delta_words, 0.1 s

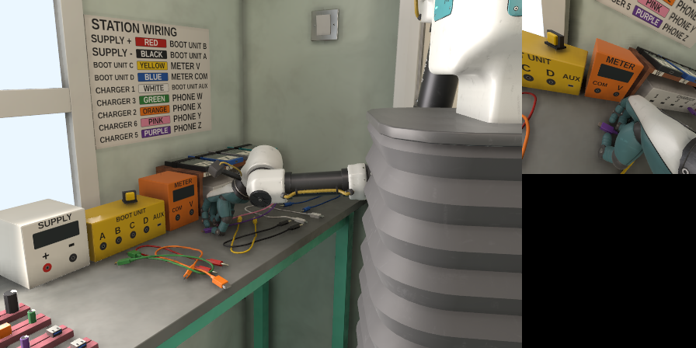R -119 364 956, -29 95 -7, -55 -10 83, 11, tips 18 29 106, 17 66 108, 7 44 74, -10 40 66, -21 39 59. Base. Camera 361, 0 23 97, 100 0 0

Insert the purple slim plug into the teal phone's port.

R right 1 down 3 tipaway 0 close 4t500504501i501495500m500500500r500499499l500500500 B500500500
